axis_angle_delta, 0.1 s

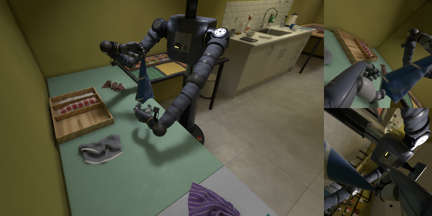R 419 -73 408, 3 99 -11, -100 3 0, 0, tips 13 44 124, 20 51 126, 4 48 125, -12 47 122, -28 49 110. L 521 16 159, -81 -58 -8, -58 81 1, 38, tips 15 -20 124, 21 -73 126, 4 -73 125, -13 -74 121, -28 -76 109. Base. Camera 1059 566 732, -63 -48 -61, -62 78 2

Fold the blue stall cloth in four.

right gripper: 0.0; thumb: 0.4 1.9 -0.8; index: -0.1 -1.4 -0.6; middle: 0.1 -0.4 -0.3; ring: 0.0 0.1 0.0; little: 0.1 0.0 0.0
left thumb: 0.0 0.0 0.0; index: 0.1 0.0 0.0; middle: 0.0 -0.1 0.0; ring: 0.0 0.0 0.0; little: 0.0 0.0 0.1
base: 0.0 0.0 0.0
